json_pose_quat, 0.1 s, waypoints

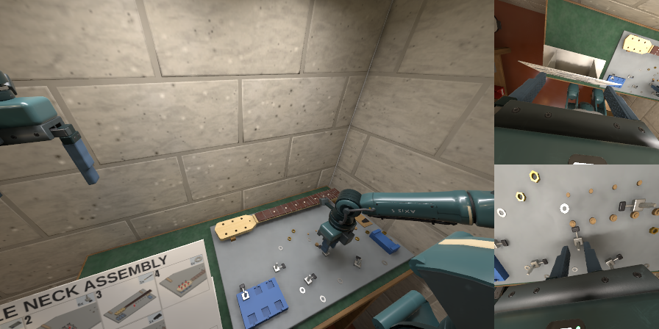R 316 -419 66, 1 1 -100, 8 -100 -1, 27. L 414 184 448, 0 0 -100, 0 -100 0, 110. Base. Head -22 32. Camera 112 -33 609, 79 -32 -53, -37 -93 0
{"right": {"position": [0.316, -0.419, 0.066], "rotation": [0.006, -0.999, -0.038, -0.005], "gripper": 0.027}, "left": {"position": [0.414, 0.184, 0.448], "rotation": [0.000, -1.000, 0.000, 0.000], "gripper": 0.110}, "base": [0.000, 0.000, 0.000], "head": [-0.383, 0.560]}

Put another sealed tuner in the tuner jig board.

{"right": {"position": [0.316, -0.420, 0.059], "rotation": [0.005, -0.999, -0.037, -0.005]}}
